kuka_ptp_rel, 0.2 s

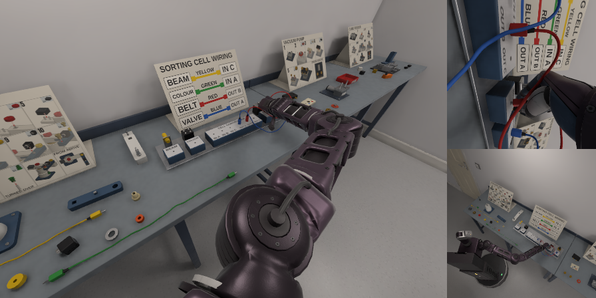R joints 100 117 -115 64 53 -12 -13, 150 -818 64, -16 -74 -65, 94 -33 14, 0, tips 2 33 102, 13 49 107, 6 38 53, -8 36 47, -18 35 43. Torso joints 571. Base. Head -68 44. Camera 80 -76 496, 27 -67 -69, -93 -38 0

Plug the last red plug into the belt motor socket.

PTP_REL {A1 -0.18, A2 0.14, A3 1.33, A4 0.89, A5 -0.63, A6 -1.26, A7 0.09}
SET_thumb({thumb_x -0.1, thumb_y -2.0, thumb_z 2.0})
SET_index({index_x -1.0, index_y 3.1, index_z 2.0})
